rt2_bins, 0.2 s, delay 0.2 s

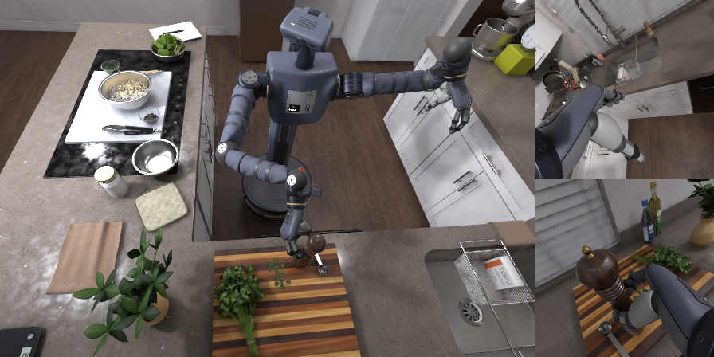R 764 -78 168, 60 50 -63, 64 -76 0, 33, tips 16 21 124, 24 68 126, 6 69 125, -10 43 56, -22 41 51. L 379 440 345, 0 0 -100, -91 -42 0, 96, tips 15 12 123, 21 -106 124, 4 -106 125, -13 -107 122, -28 -104 102. Camera 984 -280 965, -52 11 -85, 9 99 7

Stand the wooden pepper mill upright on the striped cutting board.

0 128 128 128 128 128 128 111 128 120 127 128 137 127 128 138 128 128 127 130 128 128 131 128 128 128 128 128 128 0 128 128 128 128 128 128 128 128 128 128 128 128 128 128 128
